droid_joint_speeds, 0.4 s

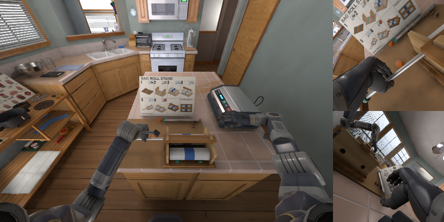R joints 45 68 -53 17 122 -101 -117, 579 -348 1017, 29 57 -77, 8 79 61, 52, tips 15 13 124, 21 80 125, 4 80 125, -13 81 122, -27 83 110. L joints 27 28 -49 107 8 -89 23, 501 124 982, 0 1 -100, -100 8 0, 11, tips 16 -32 124, 21 -58 125, 4 -57 125, -12 -56 122, -27 -55 109. Torso joints 664. Base. Head 0 41. Camera 118 -1 1533, 75 0 -66, 0 -100 0

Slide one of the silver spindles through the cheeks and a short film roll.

[0.00, 0.00, 0.00, 0.01, 0.00, 0.00, 0.00, 0.46, 0.000, 0.000, 0.000, 0.000, 0.000, 0.000, 0.000, 0.000, 0.000, 0.000, 0.000, 0.000, 0.000, 0.000, 0.000, -0.33, 0.11, -0.03, -0.11, -0.11, -0.05, 0.31, 1.00, 0.000, 0.000, 0.000, 0.000, 0.000, 0.000, 0.000, 0.000, 0.000, 0.000, 0.000, 0.000, 0.000, 0.000, 0.000, 0.000, 0.000, 0.000, 0.000, 0.00, 0.00]
